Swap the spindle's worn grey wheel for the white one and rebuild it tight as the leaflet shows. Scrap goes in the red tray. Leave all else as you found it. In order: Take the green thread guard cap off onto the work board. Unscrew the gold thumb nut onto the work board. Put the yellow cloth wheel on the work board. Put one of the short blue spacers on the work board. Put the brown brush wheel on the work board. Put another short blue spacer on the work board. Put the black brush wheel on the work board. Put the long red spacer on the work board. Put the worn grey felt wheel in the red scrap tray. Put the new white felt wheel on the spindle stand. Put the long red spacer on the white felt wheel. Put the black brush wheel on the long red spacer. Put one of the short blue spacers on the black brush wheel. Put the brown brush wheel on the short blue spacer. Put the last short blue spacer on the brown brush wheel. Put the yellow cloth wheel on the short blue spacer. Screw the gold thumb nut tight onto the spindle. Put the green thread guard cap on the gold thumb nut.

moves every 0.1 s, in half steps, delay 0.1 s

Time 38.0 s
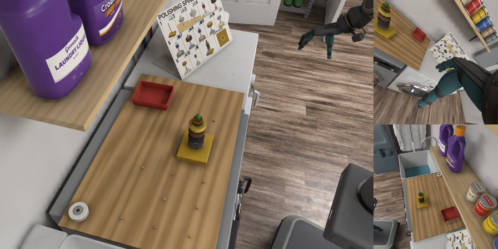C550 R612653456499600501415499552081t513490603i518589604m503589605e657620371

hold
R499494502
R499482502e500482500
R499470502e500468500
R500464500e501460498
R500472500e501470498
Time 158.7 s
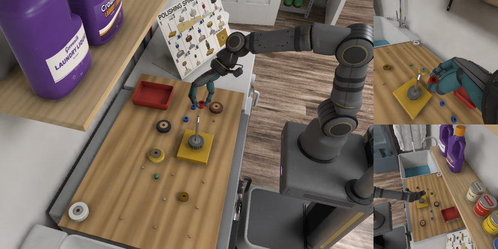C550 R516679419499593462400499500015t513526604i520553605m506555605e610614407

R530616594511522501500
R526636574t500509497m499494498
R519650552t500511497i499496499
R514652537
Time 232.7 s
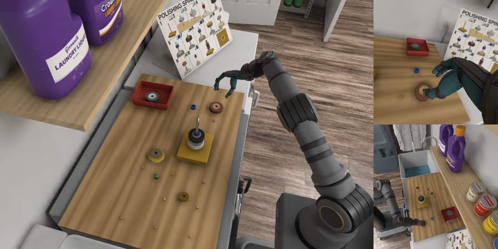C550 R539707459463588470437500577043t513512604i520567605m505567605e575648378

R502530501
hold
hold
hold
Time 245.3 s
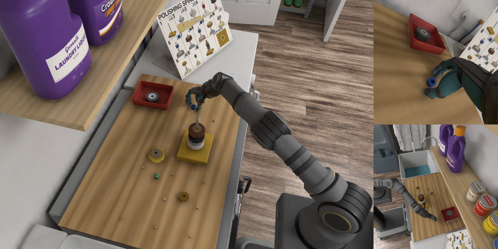C550 R512725458488599493443499582040t513513604i520566605m505566605e559657370

Rt500501500i500498500m500498500
Rt499502501i500496500m500496501
Rt499504501i500492500m500492501
Rt499500500i500499500m500501501
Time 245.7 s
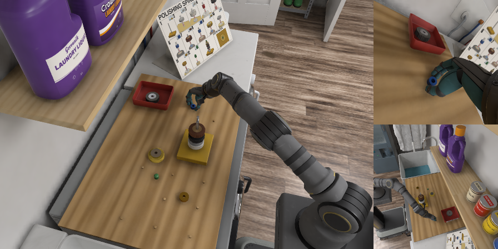C550 R512725458488599493443499582028t513520604i520561605m505560604e559657370

Rt501506498i500497499m500497499
Rt501511497i500495499m500495498
Rt501514497i499492499m500493499
Rt501508498i499495499m500495499
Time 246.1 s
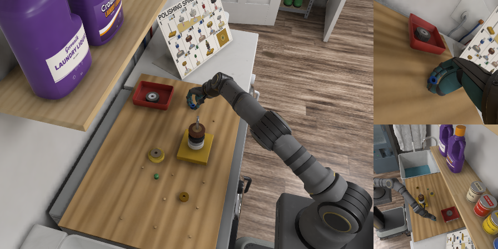C550 R512725458488599493443499582016t513527603i520555605m505556604e559657370

Ri499495499
Rt501509497i499494498m500495498
R501498498
R501482498
R500460500i500495499e500486488
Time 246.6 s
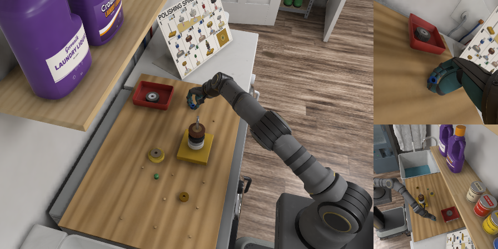C550 R512725458488599493443499582015t513527603i519555605m505555604e559657370

R498424499e499476486
R497392494
R499364481t500506499i499496499m500497500
R501348466
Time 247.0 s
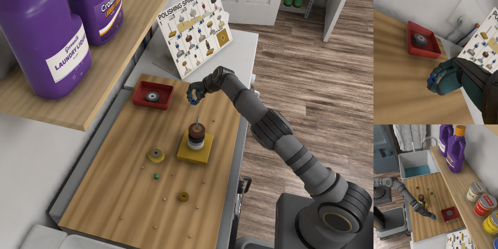C550 R512718458488599493443499582015t513527603i520555605m506555604e559654369

R501348444
R501358423500496500500t501508498m499496499
R504380397500484500500t501510497i500495499m499496498e519410412
R507402376498470499500t501511497m500495498
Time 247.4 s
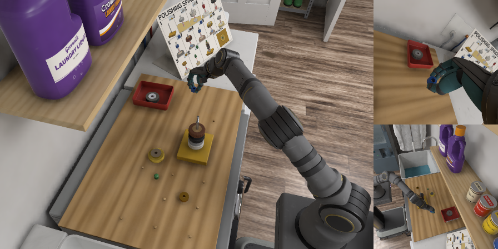C550 R512692450487599493443498582016t513527604i520555605m505555605e560642360

R508426358498462499500i499494499
R505446350498460499500t501512496i499493498m500495498
R506468348498462499500i499492498m500494498
R507484355498466499500
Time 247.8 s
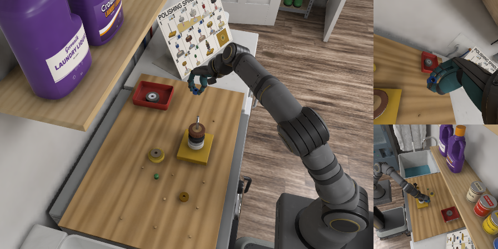C550 R513679430488599491430498571015t513527604i520555605m505554605e567627345

R507494380498472499500
R505500409498478499500
R501502444
hold
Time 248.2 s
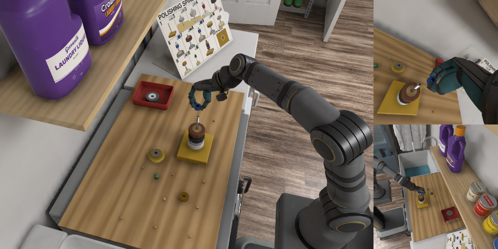C550 R514676410490599490420498559014t513527604i521554605m506554605e579618335

R500502488t501508498i499495499m500496499
hold
hold
hold
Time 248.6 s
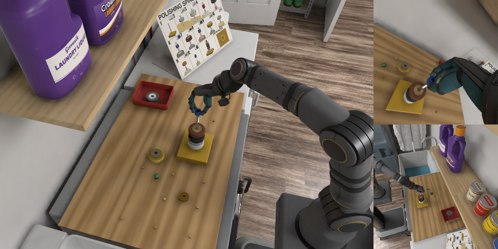C550 R514677406491599489418499557015t513527604i521554606m506554605e581617334

hold
R500508500
R503514499502500501500
R503514499
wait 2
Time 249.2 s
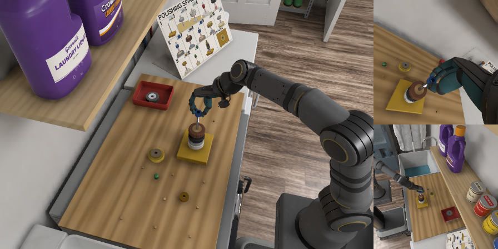C550 R514678406490599489418498557015t513527604i521554606m506554605e582617334

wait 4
R497502501
hold
R497506501
R497508501
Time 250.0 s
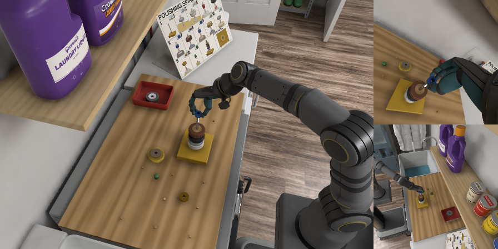C550 R514679406490599490418498557015t513527604i521554606m506554605e582617334

R497512501
R500512500
R500510500
hold
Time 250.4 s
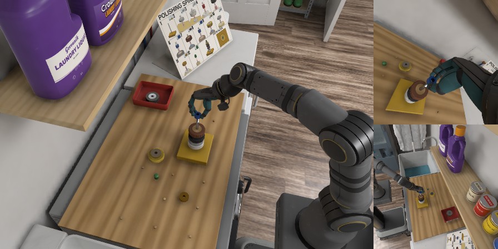C550 R514680406490599490418498557015t513527604i521554606m506554605e581617334

hold
Rt502509497
hold
hold
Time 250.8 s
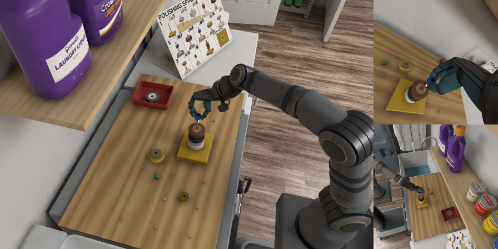C550 R514681406490599490418498557015t513527604i521554606m506554605e581617334

hold
R499516502
R499536502
R499560502e476510503
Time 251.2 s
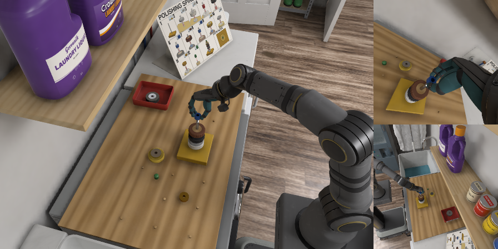C550 R514682406490599490418498557015t514527604i521554606m506554605e581617334

R499572502
R501568503
R499554502
R500534500
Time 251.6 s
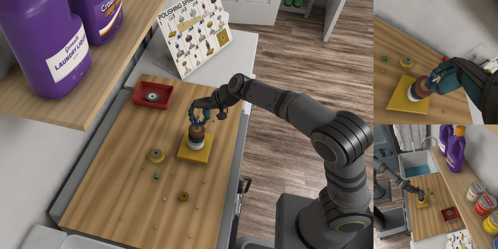C550 R514691406490599490418498557015t514526604i521554606m506553605e577619335

R500518500
hold
hold
Rt501510498i498494498
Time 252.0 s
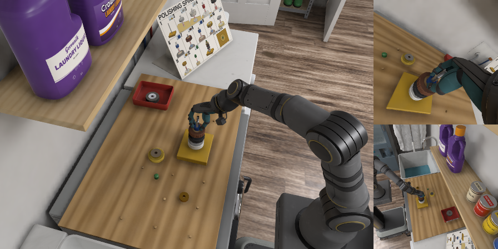C550 R514695406490599490418498557015t514526604i521554606m506553605e576619336

Rt501511497i498493498
Rt501509498i499495498
R500502500500502500500t500502499i500499500m500499500
R498500499500504500500t500498500i501502500m500501500
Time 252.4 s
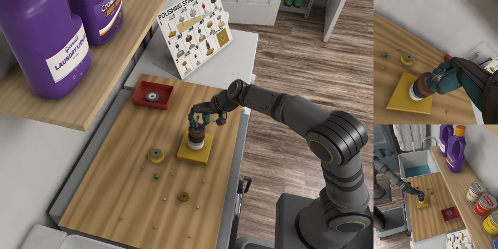C550 R514696406490599490418498557013t514528604i519553605m506553605e576619336

R498498499t500498500i501502500m500502500
R498492499500504500500t500498500i500502500m500503500
R498476499t500498500i500503500m500503500
R498454499t500494500i500506500m500506500
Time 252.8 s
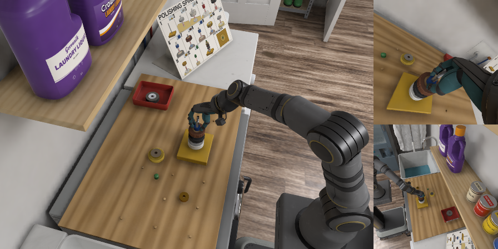C550 R514695406490599490419498558018t513525604i521556605m506555605e576619335

R499424502t500488500i500511500m500511500
R499404502
R493398501
R484408496499504497500i500502500
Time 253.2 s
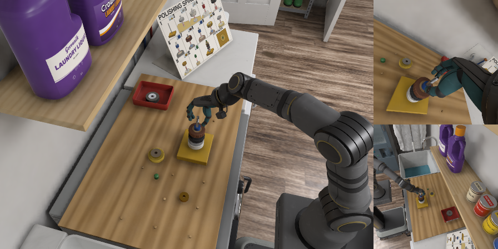C550 R513686406489599490419497559037t513515604i520565605m506564605e580618334

R460432489501514494500
R433458481505528491500e454516468
R397490471509546489500e413538447
R373518462512558486500e377568432
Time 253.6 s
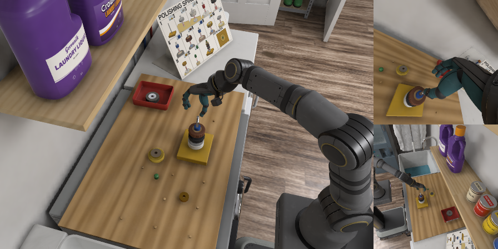C550 R510674405491599491422499562042t513512604i520567605m506567605e579618331

R365552459512562486500e362596431
R374584460512558486500
R399616467509542491500
R424636476
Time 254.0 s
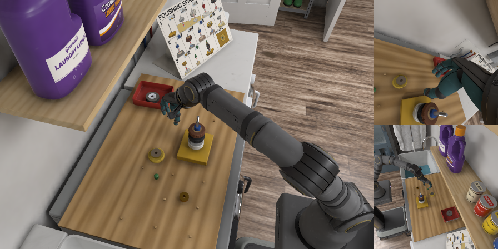C550 R490679399498600498446500584042t513512604i520567605m506567605e559630322

R451646485
R470644492
R485622498
R493594501
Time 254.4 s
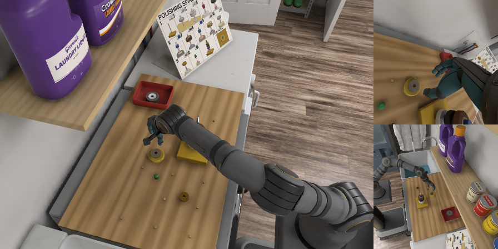C550 R480701396500600501455499589042t513512604i520567605m506567605e548643319

R497558501
hold
hold
hold
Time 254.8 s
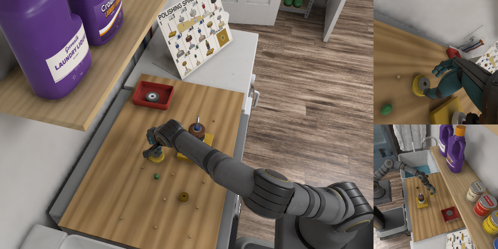C550 R479713395500600501455499589042t513512604i520567605m506567605e546647319

hold
hold
R498512504t499494501i500505500m500506501
R497526505t499489501i500510500m500511501
R497542505t500487500i500513500m500513500
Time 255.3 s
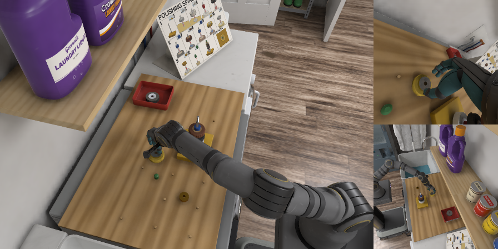C550 R479714396500600501455499589044t513511604i520568606m506568605e546647320

R501550503
R501550503
R501546503
R501532503t500499500
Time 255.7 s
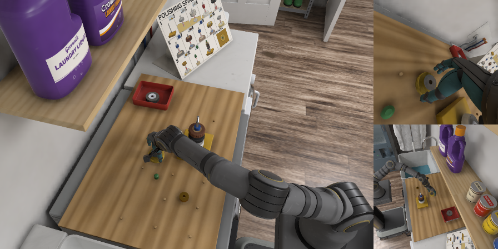C550 R478721396500600501455499589069t513499605i520581606m506580605e544650321

hold
hold
hold
hold
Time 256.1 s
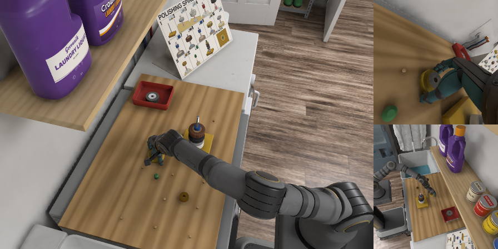C550 R478725396500600501455499589070t513498604i520581606m506580605e543652321

Rt500503500i500498500m500497500
Rt500508500i500493500m500491500
Rt500512500i500489500m500489500
Rt500501500i499500500m500499500
Rt500507500i499498500m500497500
